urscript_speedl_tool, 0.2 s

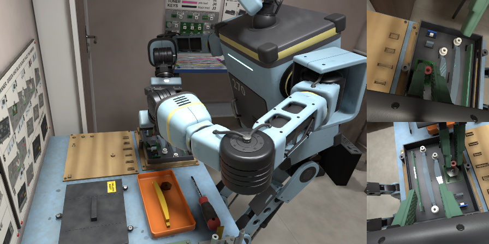R -17 438 865, 16 77 -62, -97 -1 -26, 38. L -59 477 781, -15 81 57, 96 -1 27, 12. Base. Camera 1399, 4 48 88, 100 -9 0

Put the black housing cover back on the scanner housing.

speedl(in_tool([0.000, 0.000, 0.000, 0.03, 0.00, -0.04]), a=5) # right
rq_move(166) # right
speedl(in_tool([-0.024, -0.008, 0.032, 0.00, 0.00, 0.00]), a=5) # left
rq_move(255) # left
set_base([0.000, 0.000, 0.00])
